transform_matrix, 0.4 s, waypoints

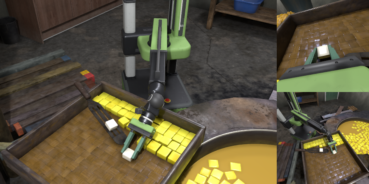R 952 -343 96, 60 -57 -56, -69 -72 0, 43. Camera 1695 -436 1000, -78 14 -61, 17 99 1
matrix: 0.405 -0.689 0.601 0.952 -0.385 -0.725 -0.572 -0.343 0.829 0.000 -0.559 0.096; gripper: 0.043

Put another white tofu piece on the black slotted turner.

matrix: 0.345 -0.760 0.551 0.911 -0.276 -0.644 -0.714 -0.352 0.897 0.094 -0.432 0.129; gripper: 0.041
